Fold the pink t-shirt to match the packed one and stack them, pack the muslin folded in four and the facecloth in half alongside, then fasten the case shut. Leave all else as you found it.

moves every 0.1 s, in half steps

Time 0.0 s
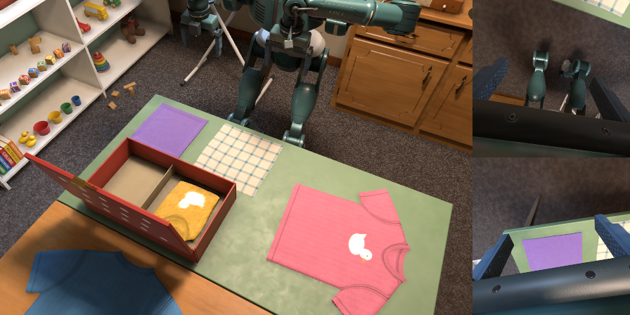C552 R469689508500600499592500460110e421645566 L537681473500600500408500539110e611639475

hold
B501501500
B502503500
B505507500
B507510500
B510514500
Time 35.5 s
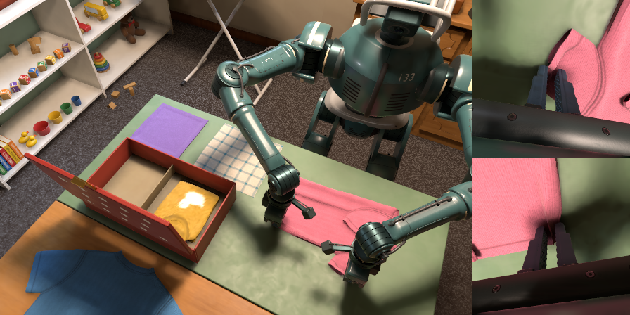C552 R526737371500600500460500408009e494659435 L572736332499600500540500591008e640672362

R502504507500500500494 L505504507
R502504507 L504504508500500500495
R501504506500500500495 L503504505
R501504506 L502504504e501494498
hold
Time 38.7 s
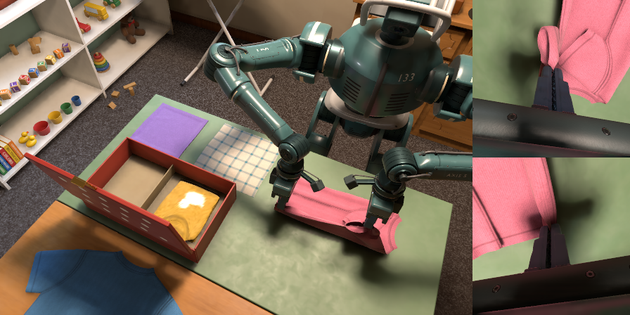C552 R530727379492598481461480410003e489652445 L584712357493599485540517590002e661656362

R506502512493500505500 L519508543495500503500
R506502512493500505500 L517512542496500502500
R504502511493500502500 L517516539496500502500
R504502508493500502500 L515518535494500501500
R504504508495500503500 L515520532496500502500
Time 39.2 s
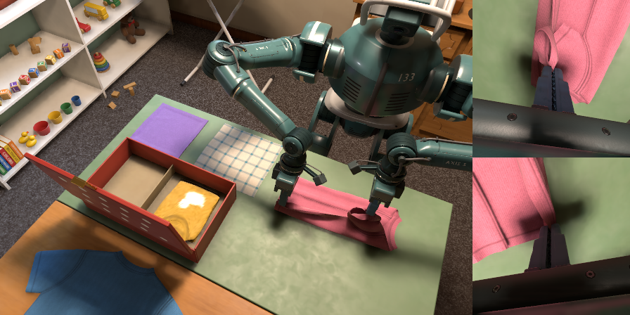C552 R531728382489596475461473412002e487652447 L588716368491597479540522589002e665656363

R502504507495500503500 L513524528496500502500
R502506507494500501500 L511526524496500502500
R501506506494500501500 L510526523496500502500
R502508504496500502500e504494498 L509524517496500502500
R502508504495500503500e504494498 L507524513
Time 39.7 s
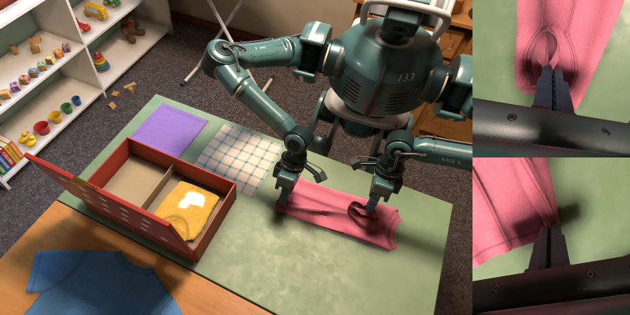C552 R531730383488595471462468413002e487651448 L591723374489596476539526588002e666658362

R502506504 L505522509497500500500
R500506503496500502500 L504520508496500502500
R502506501 L502518507e498502499
R502504501496500502500 L502516504499500502500
R500504503 L502514504497500500500
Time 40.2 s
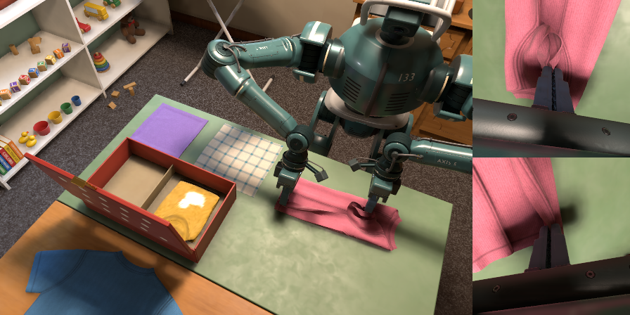C552 R532731384486594467463465414002e487651448 L592728376488596474539529588002e666660362

R500504503 L502514504
R500504503499500502500 L500512503497500500500
R500504500 L500512503
R500504500497500500500 L500512503499500502500
R500504500 L500510500
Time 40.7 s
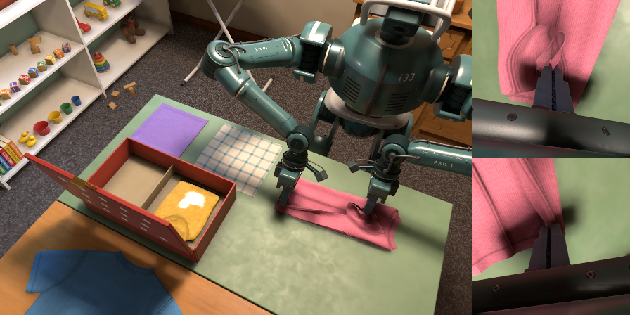C552 R532732384486593466463463415002e487652448 L592731376488595472539531587002e665662361

R499502502499502502500 L500506500
hold
R500500500
hold
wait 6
R502500501504498498510 L502500501503500500510
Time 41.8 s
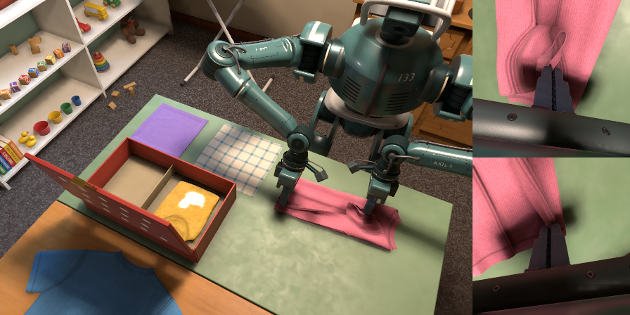C552 R532733385485593466462463415002e487652447 L592732376488595472539530587004e665662361

R503500505509498495509 L503500505505500497500
R505500507511500493500 L504500508508500496500
R502500507511500496506 L502500507508500496505
R504500508511500496500 L502500507508500496500
R504498508511500496506 L504500508508500496506
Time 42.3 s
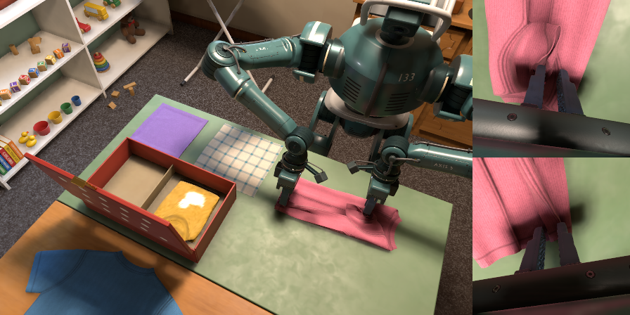C552 R533733386489596476461473412022e487652447 L593732378491597479540523589021e665663361

R504500508512500494500 L504500508508500496500
R504500508512500494505 L504500508508500496505
R505500509511500496500 L504500508508500496500
R504500511511500496506 L504500508508500496505
R506500512511500493500 L505500509508500496500
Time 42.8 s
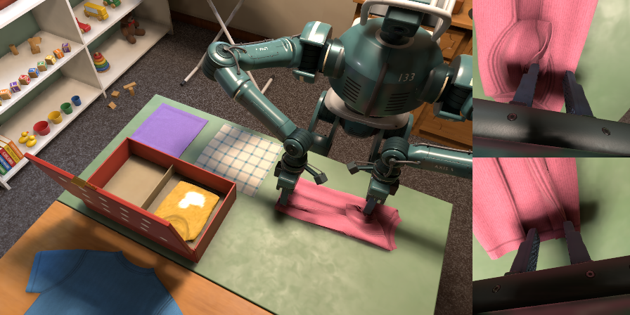C552 R534732389494599486461485409034e487652447 L594732381494599487540514590033e665663361

R506500512511500493500 L505500509508500496500
R506500512508500496500 L506500512508500496500
R506500515507500498500 L507498513
R508500519506500499500 L507498516504500498500
R508498519504500498503 L507498516504500498503
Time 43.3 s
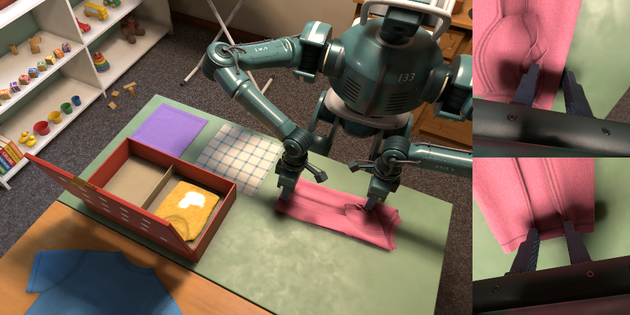C552 R536732393497600493460492409034e487653447 L595731384497600492540508591033e666663361

R507498516 L506498515504500498500
R506498515504500498500 L506496515504500498500
R505496509 L504494511
R502494504503500500500 L503494505503500500500
R502490501 L503490503
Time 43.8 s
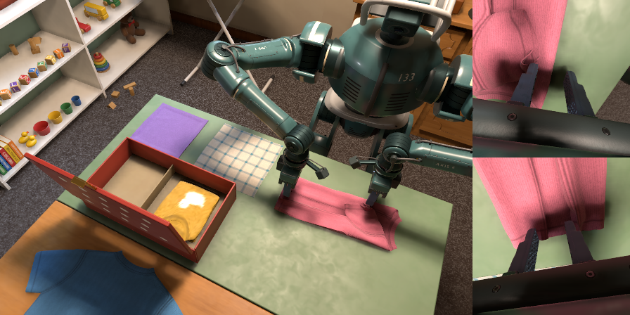C552 R537731396498600495460495408037e487653448 L597730387498600495540505591036e666663361

R501484498 L504486501501500498503
R504478498 L503480500
R504474498500500500503 L503476500e505478504
R503470497e506480502 L506472499e509478505
R504466495 L507470498
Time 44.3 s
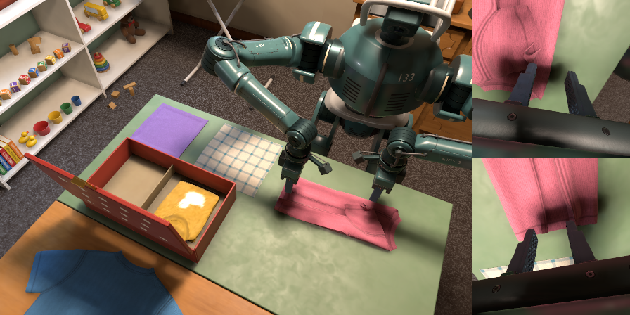C552 R538724395498600495460495408040e487650449 L598724387498600495541505591039e668659362

R505464494 L507466498
R504464495 L507468498
R503476497 L503480500
hold
L500500500
hold
